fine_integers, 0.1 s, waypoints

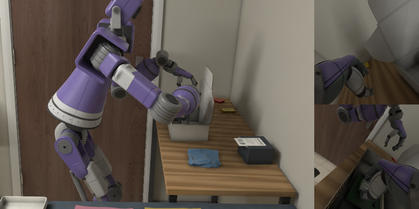R 389 33 38, 1 2 -100, -5 100 2, 31, tips 16 22 124, 21 67 125, 4 68 125, -12 68 121. L 423 283 128, 20 2 -98, -97 -11 -21, 42, tips 15 -19 125, 21 -75 126, 4 -75 125, -13 -76 121. Base. Camera 222 -1705 748, 2 94 -33, 100 0 6
38882,3342,3833,-730,31343,372,3056,1603,2226,12445,2131,6748,12547,448,6814,12538,-1211,6836,12135,42342,28317,12764,-22284,19837,-2119,4175,1462,-1858,12459,2071,-7542,12551,361,-7525,12535,-1271,-7557,12136,0,0,0

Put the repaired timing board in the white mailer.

38911,3324,3233,-729,31335,360,1627,1679,4459,11851,2086,5483,12173,466,6178,12344,-1191,6597,12076,42391,28342,12697,-22193,19931,-2124,4153,1457,-1876,12457,2068,-7546,12549,362,-7529,12532,-1268,-7562,12132,-40,39,3
